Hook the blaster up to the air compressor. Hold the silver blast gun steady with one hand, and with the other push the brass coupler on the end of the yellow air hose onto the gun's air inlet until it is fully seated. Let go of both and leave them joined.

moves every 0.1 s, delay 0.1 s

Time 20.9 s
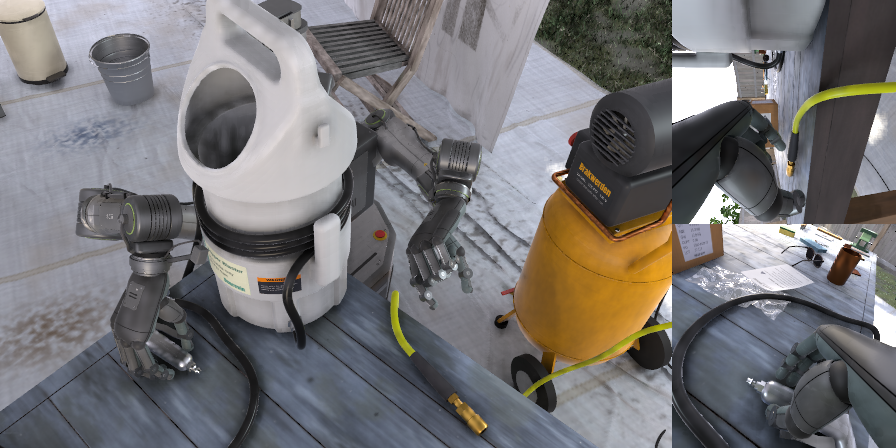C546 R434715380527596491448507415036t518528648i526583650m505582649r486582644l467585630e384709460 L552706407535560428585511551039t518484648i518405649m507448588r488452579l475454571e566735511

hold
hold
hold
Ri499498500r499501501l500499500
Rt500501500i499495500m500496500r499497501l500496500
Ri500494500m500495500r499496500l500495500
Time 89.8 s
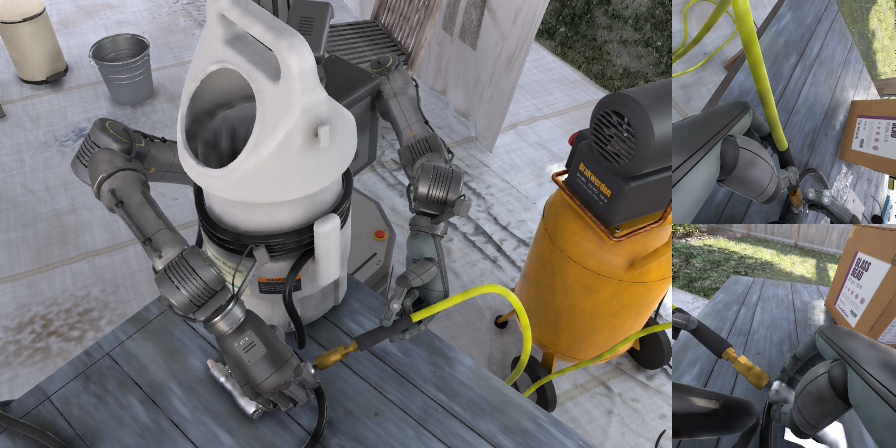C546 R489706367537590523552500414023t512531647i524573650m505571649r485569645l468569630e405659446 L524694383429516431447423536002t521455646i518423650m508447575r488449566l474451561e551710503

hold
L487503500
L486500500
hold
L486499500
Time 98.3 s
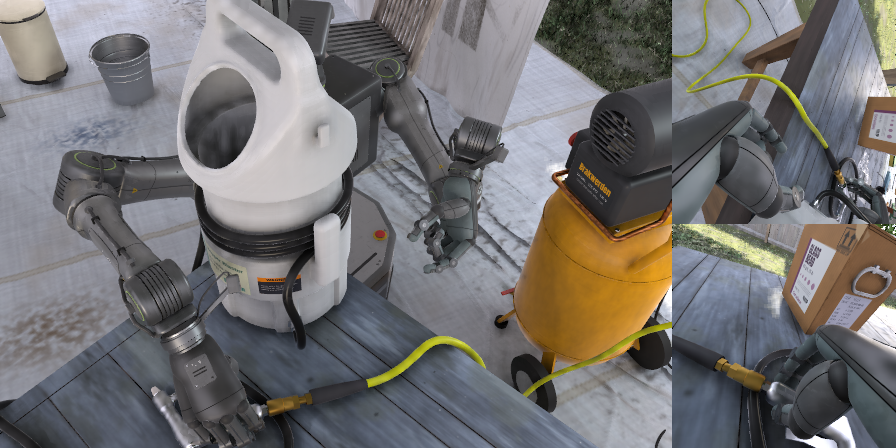C546 R469712353526596504539493408023t511531647i524572650m505572649r485571645l468569630e392673442 L541696423422510438457420541031t518478648i518410649m508448589r488452578l475453571e573743509

hold
hold
L500499502
L500500502
R499496502e501501501 L500502502e499504500
Re502503501 L500505502e499506500
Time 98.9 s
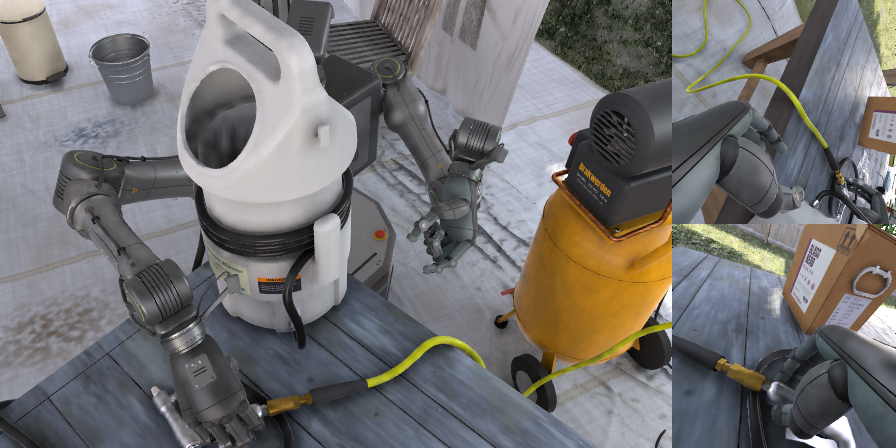C546 R469712353526596504539493408023t511531647i524572650m505572649r485571645l468569630e392672442 L541697423422510438457420541031t518478648i518410649m508448589r488452578l475453571e573743509

Re504504502 L500508501e499510500
Rt509542483e506501503 L500511501e498513500
Re510504505 L500515501e500516499
Re512505506 L500515502e501516499
R499496502e509505505 Le502511499
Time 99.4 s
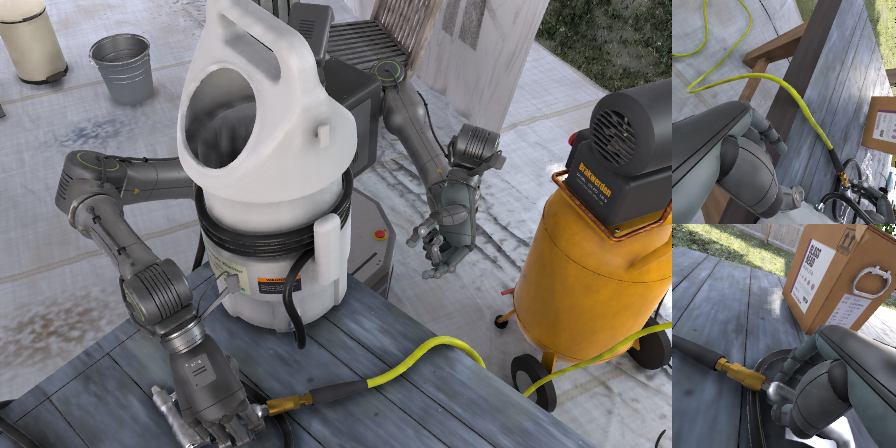C546 R469712353526596503539493408023t512531647i524572650m505572649r485571645l468569630e393673443 L541701423422510438457420541031t518478648i518410649m508448589r488452578l475453571e573747509

Re508505504 Le503505499
Re507505503 Le503502499
Re507505503 Le504501499
Re508505504 L500499501e504501499
Re508505504 Le504501499
Re508505504 Le504501499
Re507505504 Le504501499
Re507505504 Le504501498
Re507505504 Le504501498
Re507505504 Le504501498
Re508505504 Le504501498
Re507505504 Le504501498
Re507505504 Le504501498
Rt510542483r501491496e507505504 Le504501498
Re507505504 Le504501498
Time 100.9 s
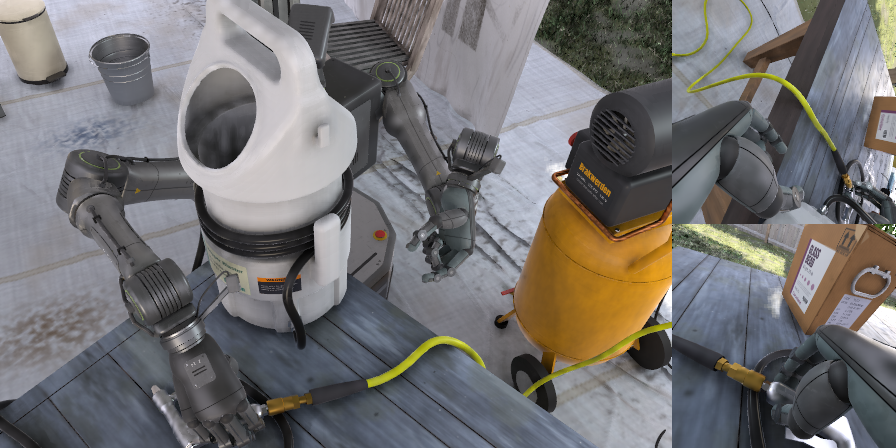C546 R469712353526596504539493408023t512531647i524572650m505572649r485571645l468569630e393673443 L541703423422510438457420541031t518478648i518410649m508448589r488452578l475453571e572750509

Re507505504 Le504501498
Re507505504 Le504501498
R499497502500500500500
hold
hold
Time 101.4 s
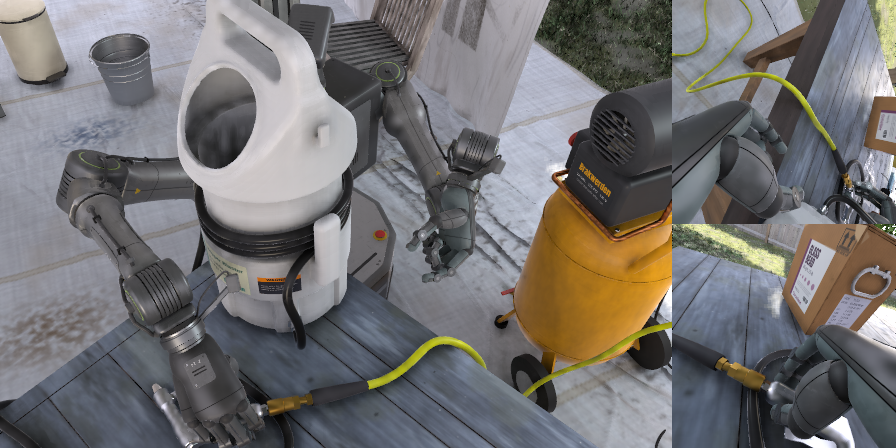C546 R469712353526596504539493408023t512531647i524572650m505571649r485570645l468569630e393673443 L541703423422510438457420541031t518478648i518410649m508448589r488452578l475453571e572750509

hold
L500500502
R499496502e504500501 L500503502e500504500
Re506500502 L500506502e500508500
Re509501503 L500510501e500511500
Re510502504 L500512501e500514500
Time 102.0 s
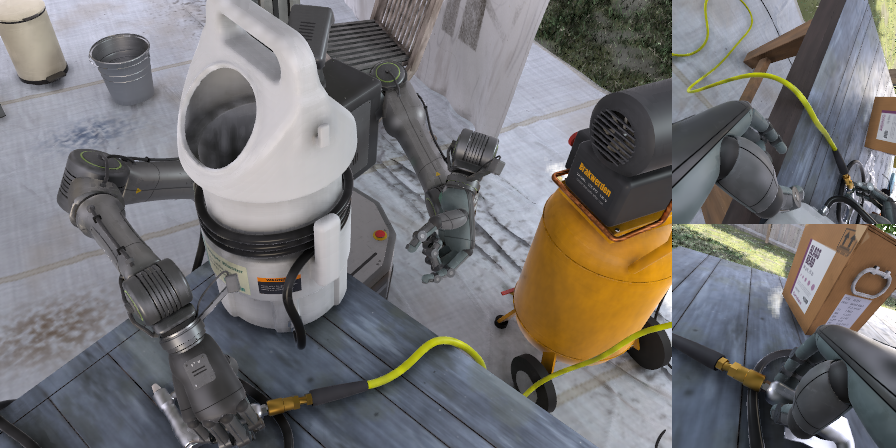C546 R469712353526596504539493408023t513531647i524572650m505571649r485570645l468569630e394673443 L541704423422510438457420541031t518478648i518410649m508448589r488452578l475453571e572751509

Re511504505 L500516501e499516499
Re510503504 L500518501e498520500
Re513505505 L500521502e498523500
Re516508506 L500524502e500526500
Re518510506 L500526502e500527500
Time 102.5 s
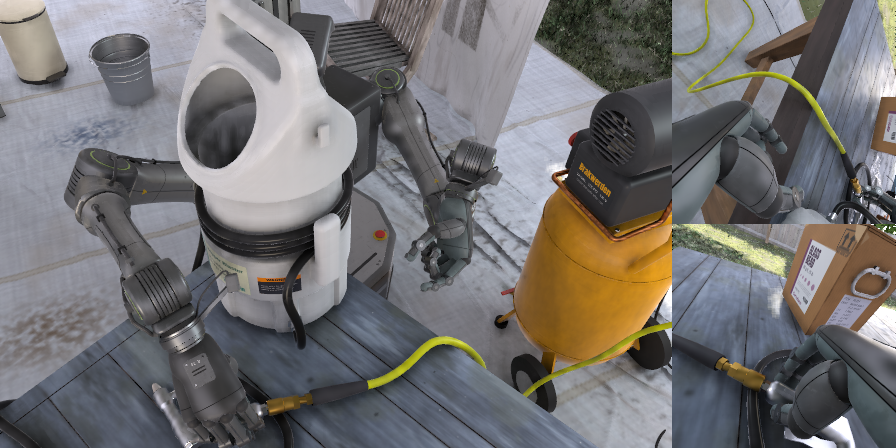C546 R469712353526596504539493408023t513531647i524572650m505571649r485570645l468569630e397674445 L541711423422510438457420541031t518478648i518410649m508448589r488452578l475453571e571757510

Re519510506 L500527501e500528500
Re519511506 L499528501e499529500
Re520512505 L500529501e499530500
Re520513504 L500528501e499530500
Re520514504 L500527502e500529500
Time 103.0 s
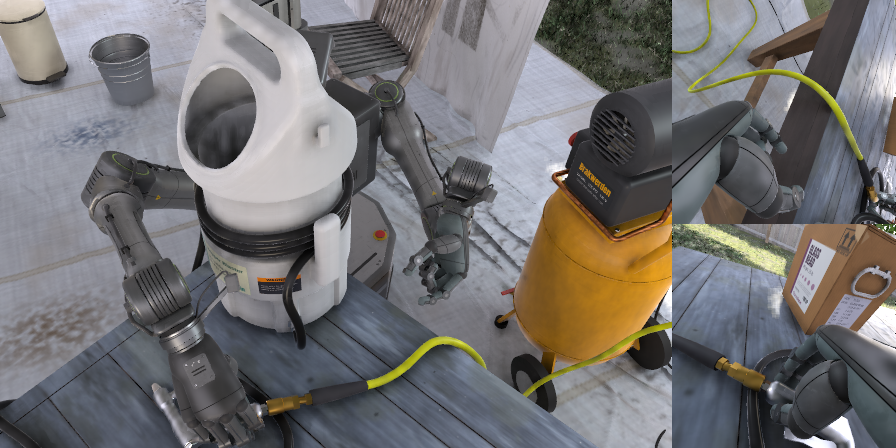C546 R468712353526596504539493408023t513531647i524572650m505571649r485570645l468569630e403679448 L541722423422510438457420541031t518478648i518410649m508448589r488452578l475453571e571768510

Re521515503 L500526502e500527500
Re521516502 L499526502e500528500
Re522517501 L500526501e500527500
Re522518501 L500524501e500526500
R500497502e522519500 L500523501e501524500
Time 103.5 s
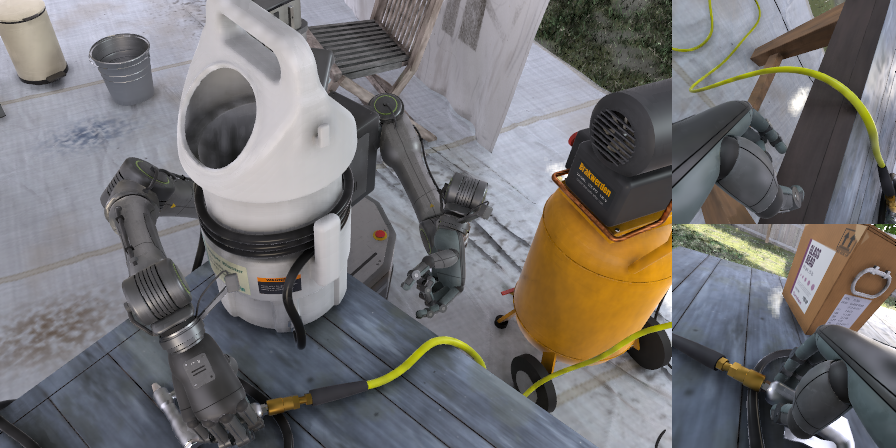C546 R468712353526596504539493408023t513531647i524572650m505571649r485570645l468569630e410684449 L541733423422510438457420541031t518478648i518410649m508448589r488452578l475453571e571780510

Re523520499 L500520501e502522499
Re522519498 L500518501e502520499
Re518516497 L500515501e501517500
Rt508542483r501493497e514513497 L500512502e500514500
L500508502e500510500
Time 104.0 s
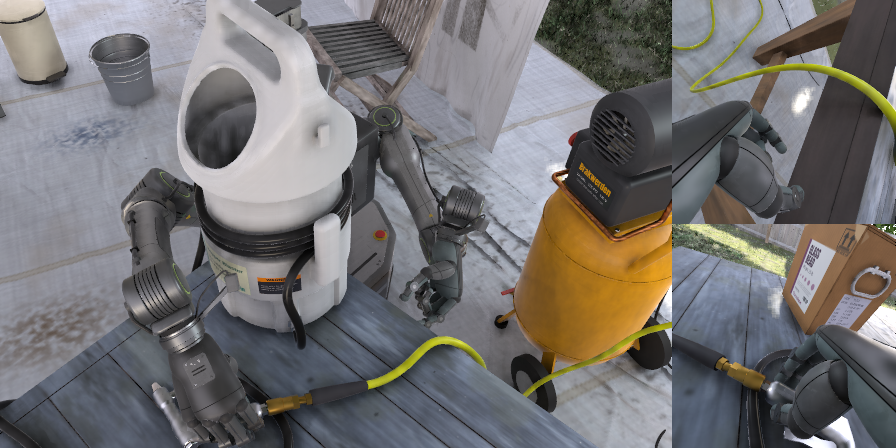C546 R469712353526596504539493408023t513531647i524572650m505571649r485570645l468569630e418691450 L541741423422510438457420541031t518478648i518410649m508448589r488452578l475453571e572788509

L500505502
L500502501
hold
hold
hold
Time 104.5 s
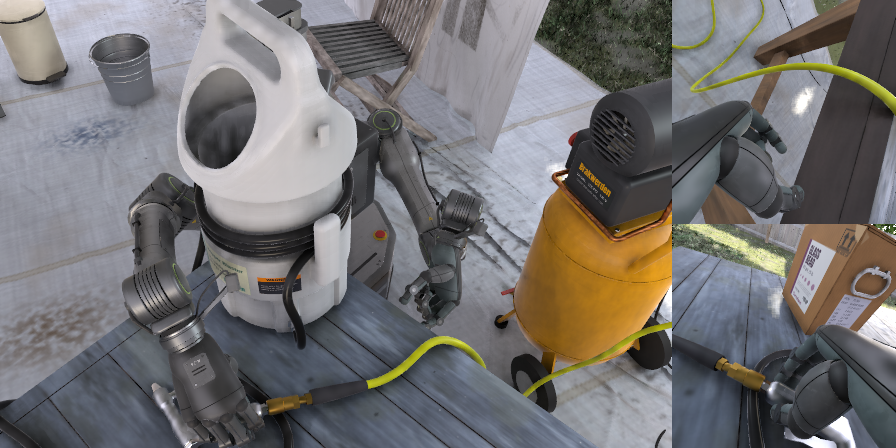C546 R469712353526596504539493408023t513531647i524572650m505571649r485570645l468569630e420693449 L541744423422510438457420541031t518478648i518410649m508448589r488452578l475453571e572790509

R494498504500502500500
R489499506501503500500
R481499508501505500500
R476499510502507500500
R472499512502508500500
R470499514502509501500
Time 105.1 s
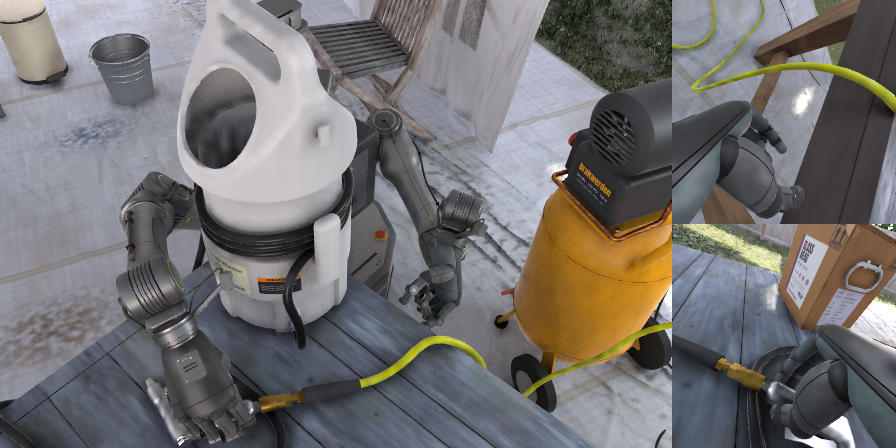C546 R464712354526596504536494407023t513531647i524572650m505572649r485570645l468569630e414694451 L541744423422510438457420541031t518478648i518410649m508448589r488452578l475453571e572790509

R470499515502509501500
R471499516502510501500
R471499516503511501500
R472498517503511501500
R475498515503510502500l500498499
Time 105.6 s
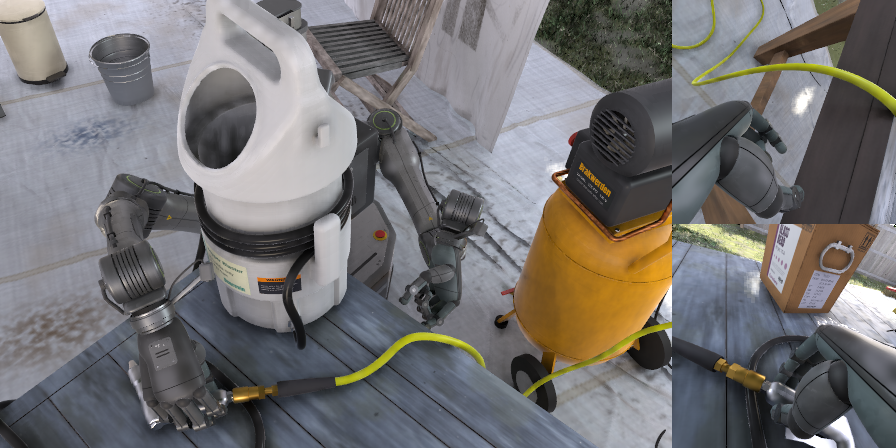C546 R453713360527596503524497403023t512531647i524572649m505572649r485571645l468569630e401698454 L541744423422510438457420541031t518478648i518410649m508448589r488452578l475453571e572790509

R480498513502508501500
R487498509502505501500
hold
hold
hold
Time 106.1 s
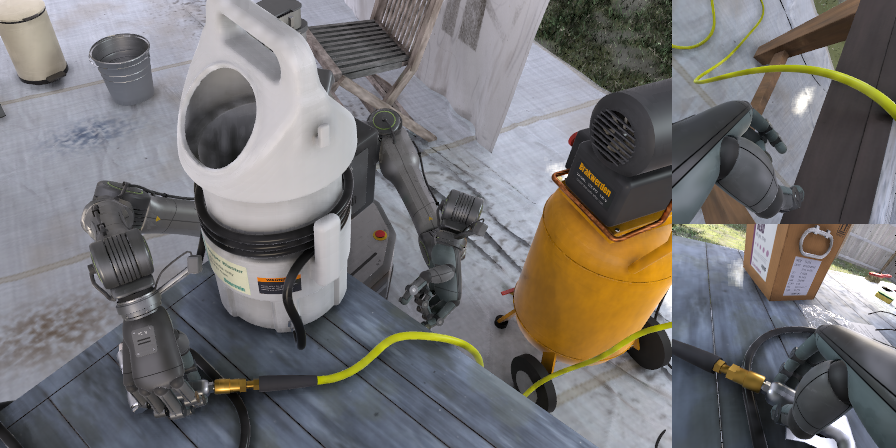C546 R446713364526596503515499401023t512531647i524571649m505572649r485571645l468568629e394702455 L541744423422510438457420541031t518478648i518410649m508448589r488452578l475453571e572790509

hold
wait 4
R497498506501504501500
R494498510502507501500
R490498516503511501500
R488499520504514501500
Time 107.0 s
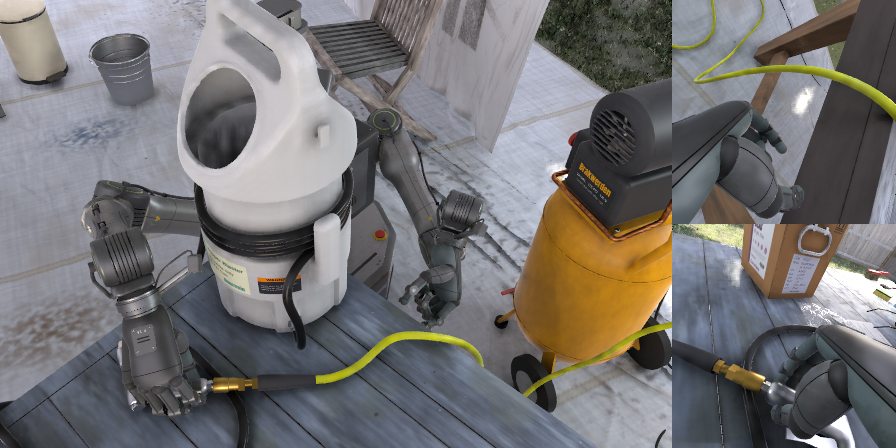C546 R445713365526597504512500401023t512531647i525571649m505572649r485571645l468568629e393702456 L541744423422510438457420541031t518478648i518410649m508448589r488452578l475453571e572791509

R488499523505515500500t510543483l501499500
R490500524506515500500
R492500523506515500500
R494500522506514500500
R496500522506514500500
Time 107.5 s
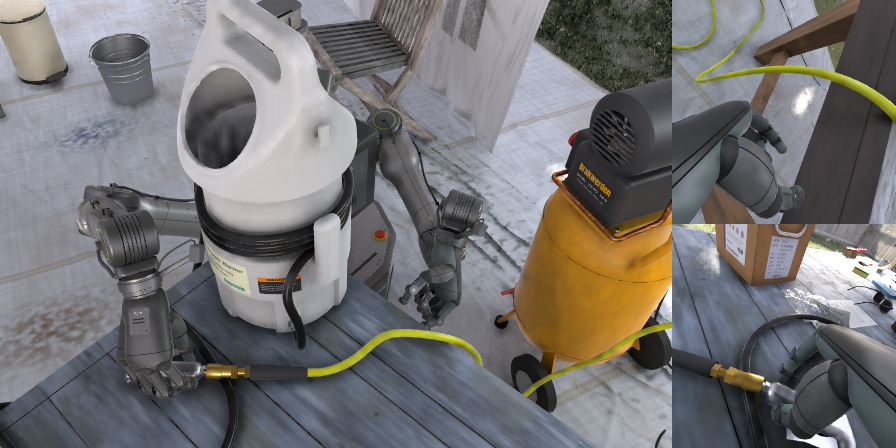C546 R441713373526596504495506400023t511531647i525571649m505572649r485572645l468569630e387705457 L541744423422510438457420541031t518478648i518410649m508448589r488452578l475453571e572791509

R498501521505513500500
R499501519505511500500
R499501515504509500500
R499501511t512543482i499479491
R499500507502504499500
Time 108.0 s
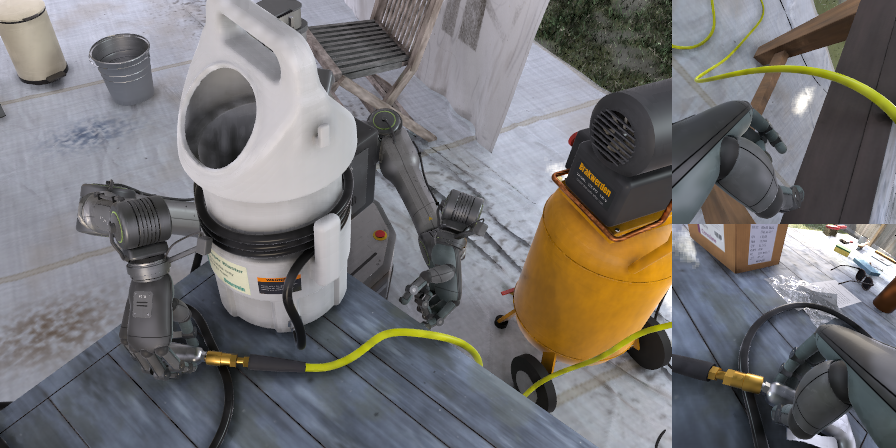C546 R440713380527596505479511403023t511530647i525570649m505571649r485572645l468569630e385705459 L541744423422510438457420541031t518478648i518410649m508448589r488452578l475453571e572791509

hold
hold
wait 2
R500501499500500497500
R500501497499499494500
R500502496499498492500
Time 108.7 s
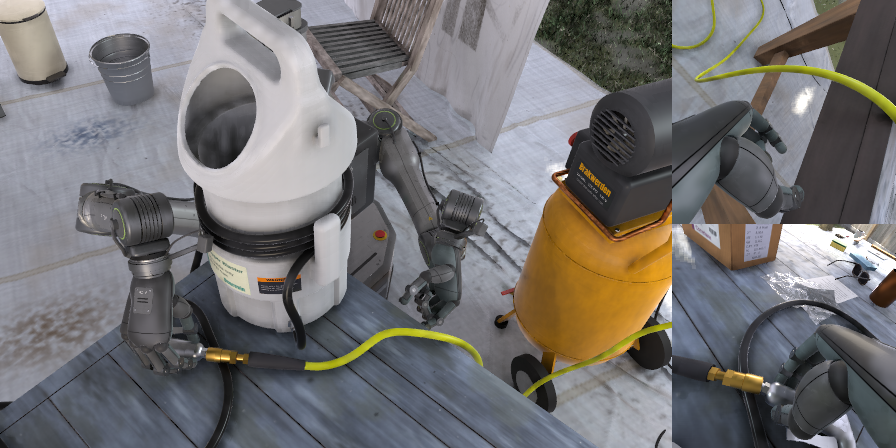C546 R440713381527596506477512403023t511530647i524570649m505571649r485571645l469569630e385705459 L541744423422510438457420541031t518478648i518410649m508448589r488452578l475453571e572791509

R501502494498498491500t513544482i499480492l499499500
R501503493498497490500
R502503493498497490500
R502503494
Rt511545482i500481492m500492496r501495498
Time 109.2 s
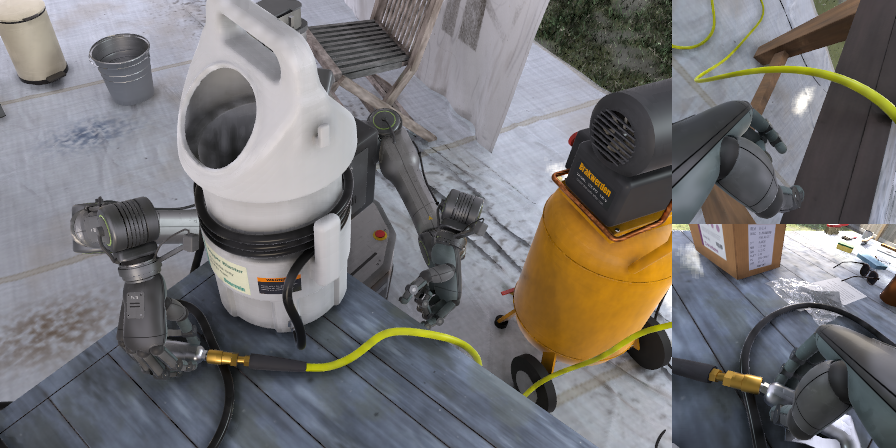C546 R440713379537593505483512402023t513529648i524570649m505570648r485569644l468569630e381715453 L541744423422510438457420541031t518478648i518410649m508448589r488452578l475453571e572791509

hold
hold
hold
hold
hold
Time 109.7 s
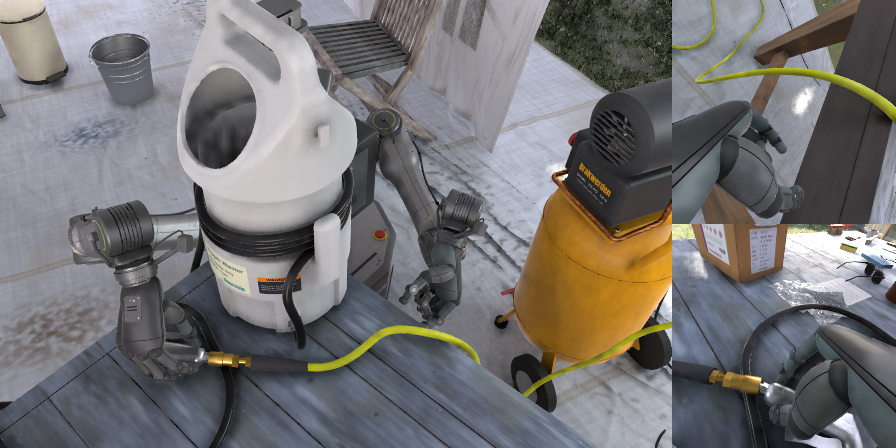C546 R441713379540592505484512402023t514529648i525569649m505570648r486570644l468569630e380718451 L541744423422510438457420541031t518478648i518410649m508448589r488452578l475453571e572791509

hold
R502501498500500499500
R505501494499497500500
R509500490498494502500
R513499485497490504500
R517499481497487505500
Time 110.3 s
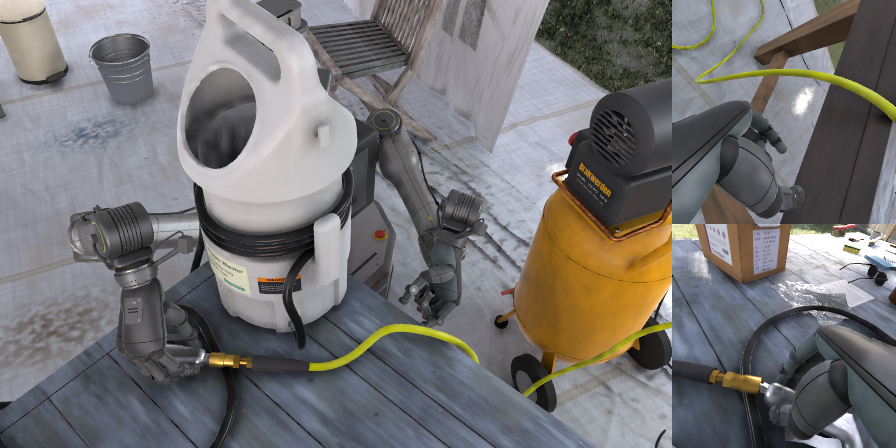C546 R441713378539592505487511401023t514529648i525570649m505570648r486570644l468569630e381716452 L541744423422510438457420541031t518478648i518410649m508448589r488452578l475453571e572791509

R519498478496485505500t509545482m500492498r500496499l501497499
R521497476495483506500
R524496476495482506500
R526496476494482506500r501494498l501497499
R529495479495482504500
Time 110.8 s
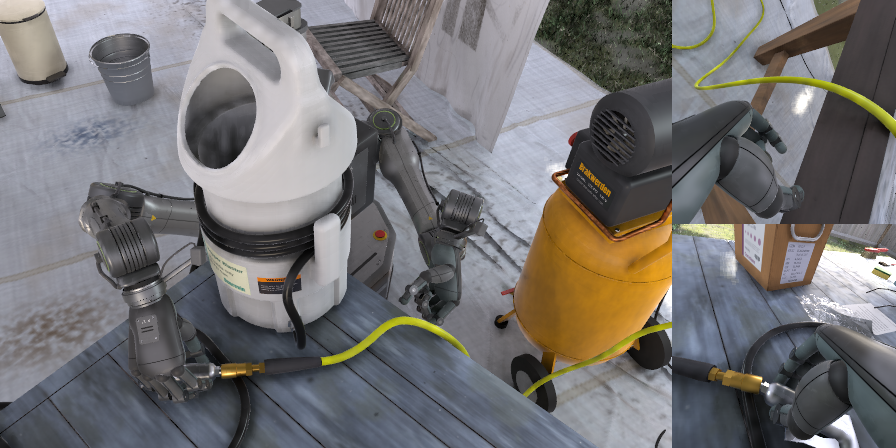C546 R448713370530595509508507401023t513529648i525570649m505570649r485571644l468569630e392702456 L541744423422510438457420541031t518478648i518410649m508448589r488452578l475453571e572791509

R532496482495482503500
R534496485495483501500
R536496488496484500500m501491496l500499500
R534497490496485500500
R529497493497487500500
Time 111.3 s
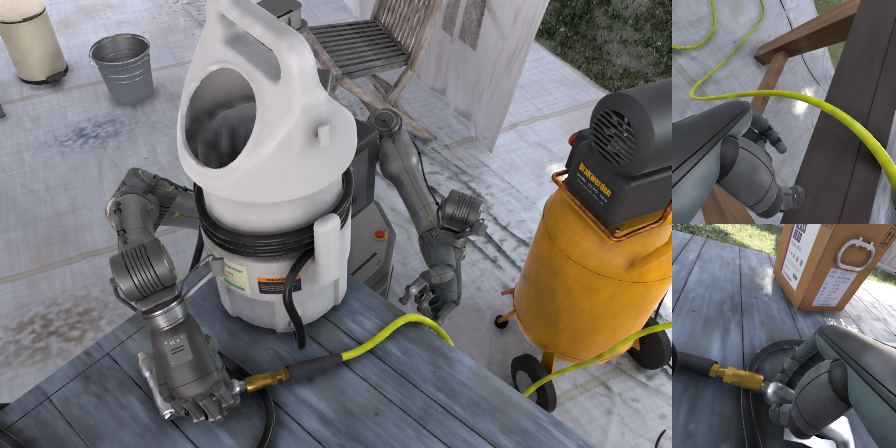C546 R460713362524597510532502405023t515530648i525571649m505571649r486570645l469568629e409694454 L541744423422510438457420541031t518478648i518410649m508448589r488452578l475453571e572791509

R522497495498491499500
R513497498499495499500
Rt506544482i499478491m500490495l499500500
R502498501499499500500
hold
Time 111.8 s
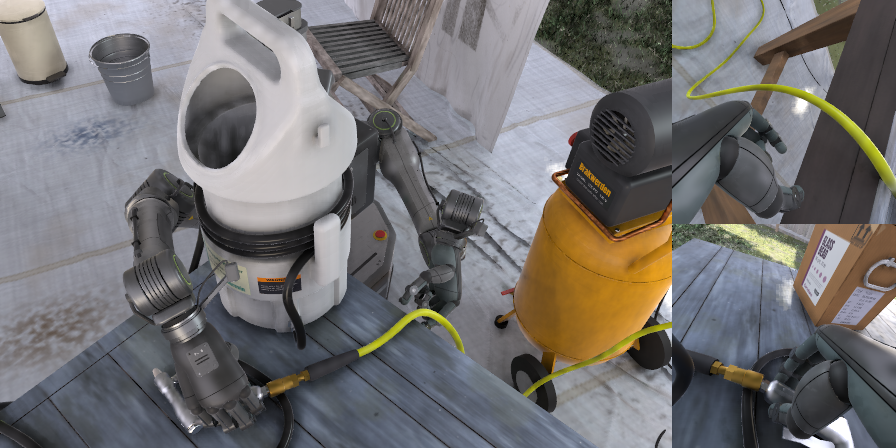C546 R468713360523597511543500410023t516531648i525572649m505571649r486570644l469567630e418693451 L541744423422510438457420541031t518478648i518410649m508448589r488452578l475453571e572790509

hold
Rt505543482
hold
hold
hold
